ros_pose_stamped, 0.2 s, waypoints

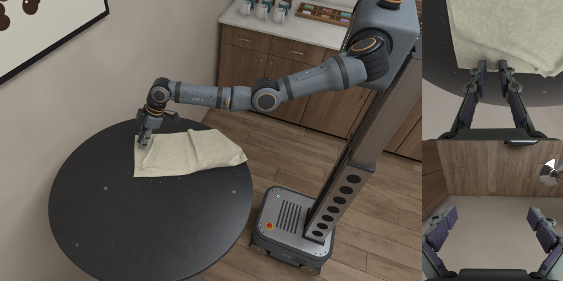R 402 -337 1417, 0 0 -100, 0 100 0, 106. L 692 480 1103, 28 25 -93, -65 76 1, 20. Camera 223 1088 1908, 22 -65 -73, -93 -38 5
right_pose: {position: {x: 0.4022, y: -0.3373, z: 1.4172}, orientation: {x: 0.000, y: -1.000, z: 0.000, w: 0.001}}
right_gripper: {position: 0.1059}
left_pose: {position: {x: 0.6919, y: 0.4797, z: 1.1031}, orientation: {x: -0.338, y: 0.922, z: 0.069, w: 0.178}}
left_gripper: {position: 0.0199}

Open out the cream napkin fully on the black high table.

right_pose: {position: {x: 0.4021, y: -0.3377, z: 1.4172}, orientation: {x: 0.000, y: -1.000, z: 0.001, w: 0.000}}
right_gripper: {position: 0.1060}
left_pose: {position: {x: 0.6912, y: 0.4816, z: 1.1031}, orientation: {x: -0.339, y: 0.922, z: 0.067, w: 0.176}}
left_gripper: {position: 0.0129}
